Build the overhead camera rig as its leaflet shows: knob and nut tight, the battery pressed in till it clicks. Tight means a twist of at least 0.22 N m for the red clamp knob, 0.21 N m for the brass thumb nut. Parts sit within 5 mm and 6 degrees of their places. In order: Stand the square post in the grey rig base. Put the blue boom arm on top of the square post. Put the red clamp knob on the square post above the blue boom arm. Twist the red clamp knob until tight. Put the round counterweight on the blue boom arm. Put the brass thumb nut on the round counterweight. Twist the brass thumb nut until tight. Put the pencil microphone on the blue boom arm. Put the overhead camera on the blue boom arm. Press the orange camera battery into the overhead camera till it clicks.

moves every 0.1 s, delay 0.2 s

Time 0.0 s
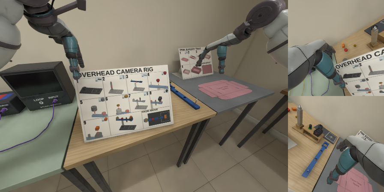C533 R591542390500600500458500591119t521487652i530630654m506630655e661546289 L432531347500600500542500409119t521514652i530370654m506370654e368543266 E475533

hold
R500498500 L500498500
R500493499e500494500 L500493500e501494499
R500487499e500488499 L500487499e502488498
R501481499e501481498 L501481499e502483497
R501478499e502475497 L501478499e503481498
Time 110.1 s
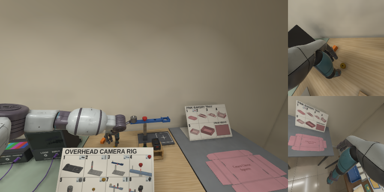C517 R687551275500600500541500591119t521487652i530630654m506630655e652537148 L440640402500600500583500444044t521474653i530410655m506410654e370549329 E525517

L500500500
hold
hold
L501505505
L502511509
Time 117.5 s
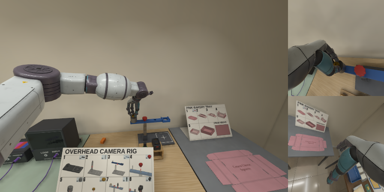C517 R687551275500600500541500591119t521487652i530630654m506630655e652537148 L478592425500600500552499414017t522462653i530424654m506424654e393518339 E525517

L500501498501547498500e461517481
L499501499501542498500
L499501499500538498500
L499501500500535498500e486511493
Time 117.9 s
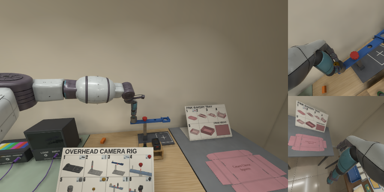C517 R687551275500600500541500591119t521487652i530630654m506630655e652537148 L478592424500600500483500402017t523462653i529424654m506424654e378524331 E525517

L499501500500534499500
L499501500500533499500
L499501500500533499500e499522504
L499501501500533499500t500486496e503528508
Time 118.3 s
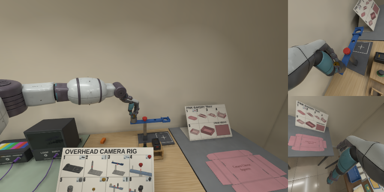C517 R687551275500600500541500591119t521487652i530630654m506630655e652537148 L478592424500600500441501420017t523462653i529424654m506424653e374527330 E525517

L499502501500533499500
L499502500500535500500
L499501500500538500500
L499501501500538500500
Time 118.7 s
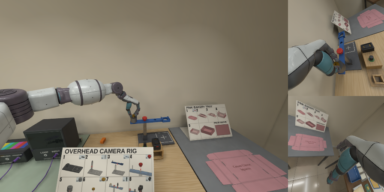C517 R687550275500600500541500591119t521487652i530630654m506630655e652536148 L477591423501600501407501463017t523462653i529424654m506424653e377538334 E525517

L500501501499525500500
hold
hold
hold
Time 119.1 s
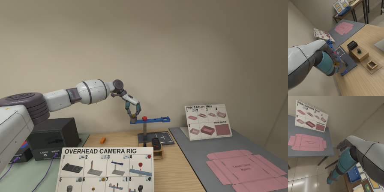C517 R687550275500600500541500591119t521487652i530630654m506630655e651536148 L477591423502600501400502505017t522462653i529424654m506424653e385541339 E525517

L500502500500501500500t500490497i500507498m501503499
Lt500497499i500502499m500501499
L501503501500497500500t500501500i500499500m500499500
L503505501500491500500
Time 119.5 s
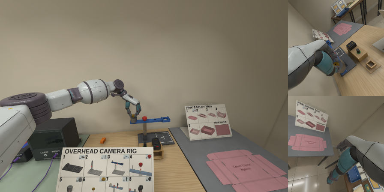C517 R687550275500600500541500591119t521487652i530630654m506630655e652536148 L477591424502600501400502506018t522462653i529424654m506424654e385541339 E525517

L502504500500479500500i500499500m500499500e484493490
L501502500499468500500t500499500i500498500m500498500
L501500500500463500500t500501499i500496500m500496500
L501501500500464499500t500505499i500492500m500494500
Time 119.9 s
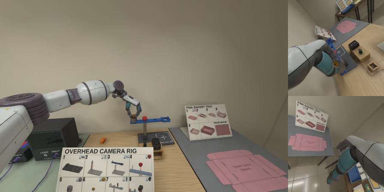C517 R687551275500600500541500591119t521487652i530630654m506630655e652537148 L478593424501600500401501484022t522465653i529423654m506423653e380540335 E525517

L501500500501466499500t500505500i500490501m500495501e485489489
L501500501501466499500i500494500
L501499501500467500500t500500501i500499500m500498501
L501500500500467500500t500499500
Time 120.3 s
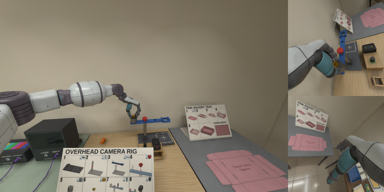C517 R687551275500600500541500591119t521487652i530630654m506630655e652537148 L478594424501600500423501436033t522469653i530414655m506417654e374535331 E525517

L501500501501467500500
L501500501501464500500i500501500
L500499501500461500500
L500499501499457501500e525487514
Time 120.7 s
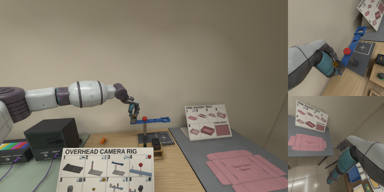C517 R687551275500600500541500591119t521487652i530630654m506630655e652537148 L478594425502600500463501407033t522469653i530415654m506416654e375533332 E525517

L500500502499453501500
L500500502500449502500e543487522
L500500502500447502500
L500500501499447502500e552491522
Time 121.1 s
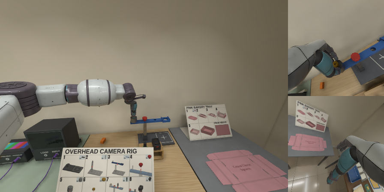C517 R687551275500600500541500591119t521487652i530630654m506630655e652536148 L478593425503600500528499404033t522469653i530415654m506416654e388528339 E525517

L499500501498448502500
L499499500498448502500e554495518
Re500500500 L499500499498447502500e556486514
L499499500499447502500t500497500i500502500e557481510
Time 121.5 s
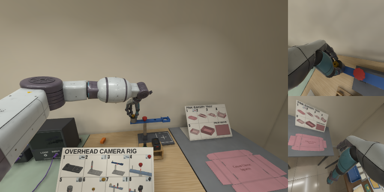C517 R687551275500600500541500591119t521487652i530630654m506630655e651536148 L477593425503600501587498451033t522469653i530415654m506415655e408526347 E525517

L499500499499447501500t500494500i500506500e551489508
L500497500499458501500t500491500i500509500
L499499500498479501500t500499500i501500500m500502500
L499498501499496501500t500497499i500500499m500503499
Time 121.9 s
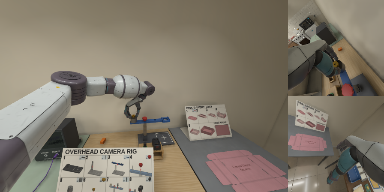C517 R687551275500600500541500591119t521487652i530630654m506630655e651537148 L477594425502600502597497526028t522465653i529419654m506415655e427522350 E525517

L499499500500504500500t501493498i500503498m500504499
L500499500500515500500t502490497i500505499m500504499e494492498
L501500500500533500500t501490497i500505499m500504499
L500499499501547501500i500504499m500504499e466484490
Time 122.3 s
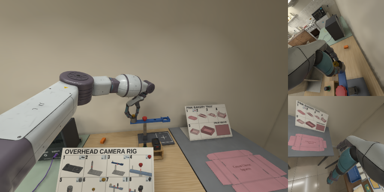C517 R687551275500600500541500591119t521487652i530630654m506630655e652537148 L477593425502600501595498531024t521464653i530421653m506418654e428521350 E525517

L500499498501552500500
L500499498501552500500
L500499498501552499500t498493499
L500500498501552499500
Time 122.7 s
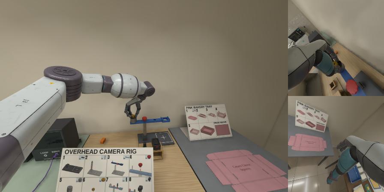C517 R687551275500600500541500591119t521487652i530630654m506630655e651537148 L478594425501600500593499464018t523461652i530424653m506421653e412517346 E525517

L499500498501552499500i500503499e445507479
L499500498501552499500t498492498i500504500
L498500498501551499500t497492498m501502500e451514478
L498500499501548498500
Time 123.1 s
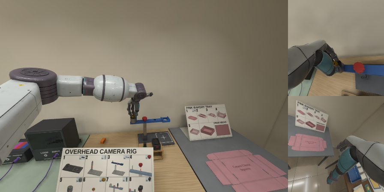C517 R687551275500600500541500591119t521487652i530630654m506630655e652537148 L478593425500600500542500409017t523460652i530424653m505421653e391519338 E525517

L497501500501544498500t497492498i499505499m500504500e466515483
L497501500501540498500
L498501500500537498500t498491498m500504499
L498501500500534499500i500506498
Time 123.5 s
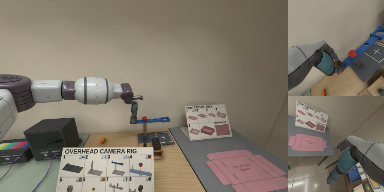C517 R687551275500600500541500591119t521487652i530630654m506630655e652537148 L479594424500600500475500403017t523460653i530424654m506421654e377525331 E525517

L498500500500533499500e493510497
L498501500500533499500
L499500501500533499500e501525506
L499501501500533499500
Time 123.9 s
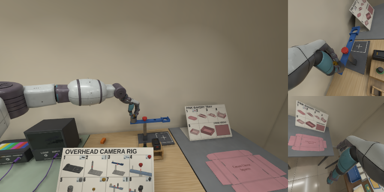C517 R687551275500600500541500591119t521487652i530630654m506630655e652537148 L478593424500600501431501428017t522460653i530425654m506421654e374530330 E525517

L498501501500535499500
L499500500500537499500
L500501500499539500500
L501500500499528500500
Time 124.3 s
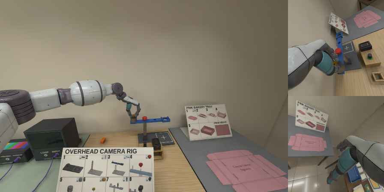C517 R687551275500600500541500591119t521487652i530630654m506630655e652537148 L478593424501600502404501470017t522460653i530425654m506421654e379539335 E525517

L501500500499513500500
hold
hold
Lt498490497i500504499m500504499
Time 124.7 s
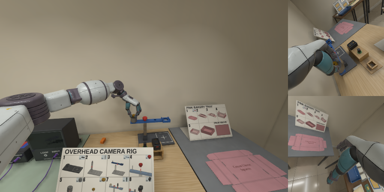C517 R687551275500600500541500591119t521487652i530630654m506630655e651537148 L477593423501600501400501503016t522460653i530425653m506422654e384541338 E525517

Lt498493498i500502500m500503499
Lt499497499i500501500m500501500
Lt501500500i500500499m501500500
L501501500500498500500t500501500i500499500m500499500e499495499
L501500500500495500500i500499500m500499500e496494497
L500500501500484500500i500498500m500498500
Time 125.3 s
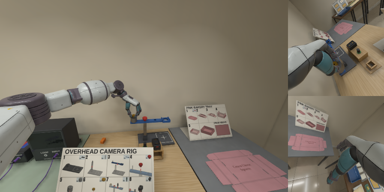C517 R687551275500600500541500591119t521487652i530630654m506630655e652537148 L477593423501600500400501502018t522462653i530425653m506421654e384540338 E525517

L500500501500471500500t500501500i500498500m500497500
L500499501500464499500t500506500i500494500m500494500
L501499500500464499500t500507500i500494501e480488486
L501500500500466499500i500495501m500498500
